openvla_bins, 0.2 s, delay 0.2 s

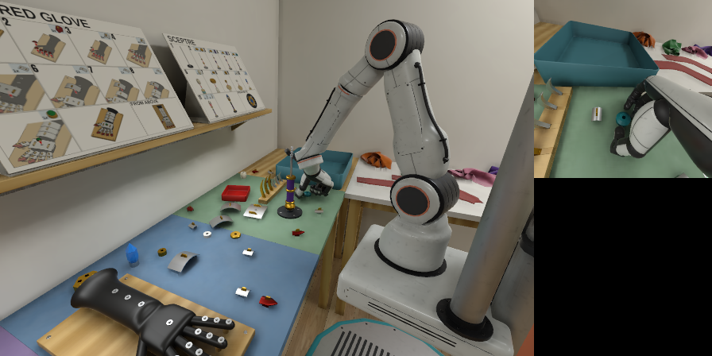R 181 77 1140, -23 75 62, 78 -24 58, 28, tips 24 32 155, 24 100 156, 9 62 105, -14 57 94, -30 55 85. Base. Camera 1281, 0 -93 -37

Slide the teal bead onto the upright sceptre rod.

128 129 128 128 128 128 51 128 128 128 128 128 128 128 128 128 128 128 128 128 128 128 128 128 128
